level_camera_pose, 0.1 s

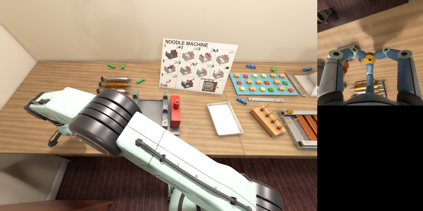R -389 625 236, 0 100 0, -70 0 72, 22, tips 0 -18 132, 16 9 131, -17 9 132. Base. Head 0 57. Camera 696, 0 84 54, 100 0 0
R403656309500600500430500572022t500500500i500500500m500500500 B500500500 E500500

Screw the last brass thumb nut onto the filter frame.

R403656309500600500430500572007t500507496i491495495m510495494
